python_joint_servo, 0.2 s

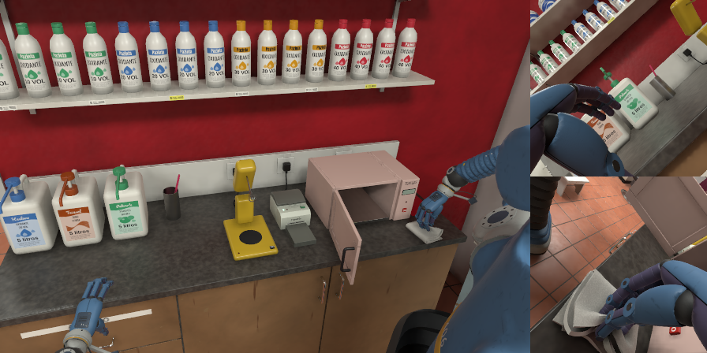R joints 46 117 -97 97 -19 49 62, 188 -844 892, 0 0 -100, 63 78 0, 6, tips 14 25 144, 24 44 143, 6 46 142, -11 42 138. L joints 40 20 -25 66 109 -45 -76, 938 119 926, 42 -64 -65, -35 54 -76, 116, tips 15 27 139, 23 -111 142, 6 -111 142, -10 -112 137. Torso joints 474. Camera 176 569 1821, 42 -76 -50, -87 -49 3
right.servo_j([0.795, 2.041, -1.685, 1.689, -0.325, 0.860, 1.078])
right.gripper.move(0.006)
right.move_thumb(0.014, 0.025, 0.144)
right.move_index(0.024, 0.044, 0.143)
right.move_middle(0.006, 0.046, 0.142)
right.move_ring(-0.011, 0.042, 0.138)
left.servo_j([0.700, 0.346, -0.439, 1.146, 1.898, -0.787, -1.328])
left.gripper.move(0.116)
left.move_thumb(0.015, 0.027, 0.139)
left.move_index(0.023, -0.111, 0.142)
left.move_middle(0.006, -0.111, 0.142)
left.move_ring(-0.010, -0.112, 0.137)
torso.move(0.474)

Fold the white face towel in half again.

right.servo_j([0.794, 2.042, -1.683, 1.692, -0.326, 0.859, 1.079])
right.gripper.move(0.000)
right.move_thumb(0.015, 0.037, 0.144)
right.move_index(0.021, 0.037, 0.139)
right.move_middle(0.006, 0.043, 0.140)
right.move_ring(-0.011, 0.043, 0.138)
